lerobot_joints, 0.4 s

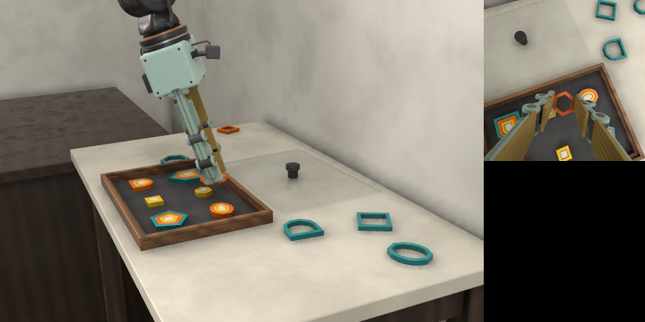R joints 4 59 85 -18 22 40, 1009 -112 77, 26 -14 -96, -47 -89 0, 43. Torso joints 230. Camera 647 -1132 459, 36 87 -33, 92 -39 -3
{"j1.pos": 4.2, "j2.pos": 59.1, "j3.pos": 84.7, "j4.pos": -18.5, "j5.pos": 21.6, "j6.pos": 39.8, "grip.pos": 25, "t1.pos": 230.0}

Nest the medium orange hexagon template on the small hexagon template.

{"j1.pos": 1.8, "j2.pos": 60.1, "j3.pos": 85.3, "j4.pos": -21.2, "j5.pos": 21.5, "j6.pos": 47.3, "grip.pos": 18, "t1.pos": 230.0}
